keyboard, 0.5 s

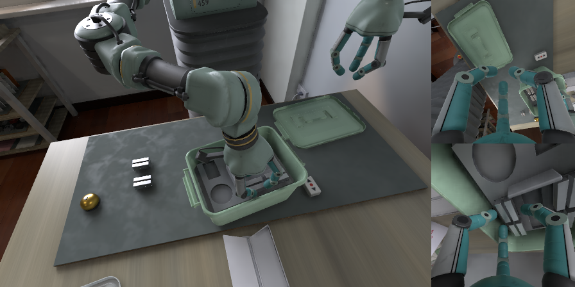R 63 434 239, 24 97 -8, 56 -7 83, 39, tips 0 -21 146, 36 21 147, -18 10 147. L 295 293 452, 0 100 0, 35 0 -94, 23, tips 0 20 146, 17 -10 146, -17 -10 146. Base. Camera 554, -5 76 64, 100 7 0

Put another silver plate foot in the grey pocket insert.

R> a30 r51 w9 q3 j1
